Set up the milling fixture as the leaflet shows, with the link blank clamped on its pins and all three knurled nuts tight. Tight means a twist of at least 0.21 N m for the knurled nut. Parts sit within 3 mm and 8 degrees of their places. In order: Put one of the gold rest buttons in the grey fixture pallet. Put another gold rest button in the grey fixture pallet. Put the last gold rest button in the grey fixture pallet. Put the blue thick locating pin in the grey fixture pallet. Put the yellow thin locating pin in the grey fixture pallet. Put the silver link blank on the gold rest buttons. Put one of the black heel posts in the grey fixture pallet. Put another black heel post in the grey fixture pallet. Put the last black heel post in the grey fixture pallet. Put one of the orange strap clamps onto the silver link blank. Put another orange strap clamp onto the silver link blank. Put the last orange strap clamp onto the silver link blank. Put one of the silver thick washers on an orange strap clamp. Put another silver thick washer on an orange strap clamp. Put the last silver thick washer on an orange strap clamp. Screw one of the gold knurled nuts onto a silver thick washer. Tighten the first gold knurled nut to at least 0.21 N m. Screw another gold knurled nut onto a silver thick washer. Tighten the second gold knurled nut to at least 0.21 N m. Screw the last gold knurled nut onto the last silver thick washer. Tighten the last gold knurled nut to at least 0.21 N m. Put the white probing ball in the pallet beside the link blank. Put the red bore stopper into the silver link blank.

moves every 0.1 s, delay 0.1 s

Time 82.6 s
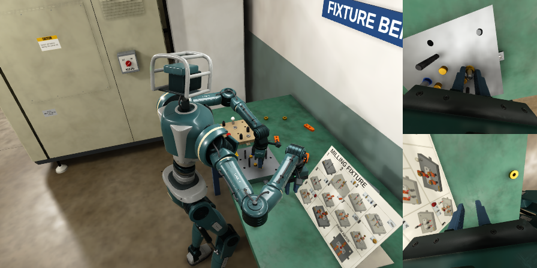C535 R576733464499600499402499480026e529690407 L555757536499600500467500406021e520683599

L501472500e500482503
L501477500
L500483500
L499492500
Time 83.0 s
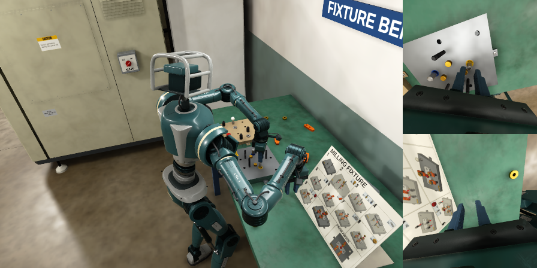C535 R576733464499600499402499480026e529689407 L556746536500600500467500406021e519677600

hold
hold
hold
L500500500 B499500498
B498499491
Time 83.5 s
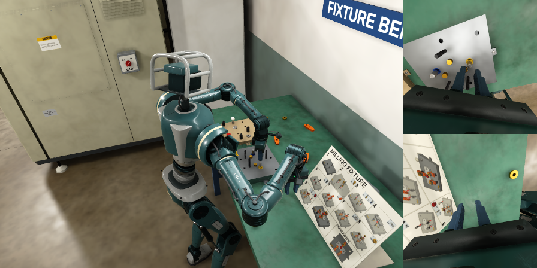C535 R576733464499600499402499480026e529689407 L555744536500600500467500406021e519676601

B496498481
B495497470
B493497460
B491496451
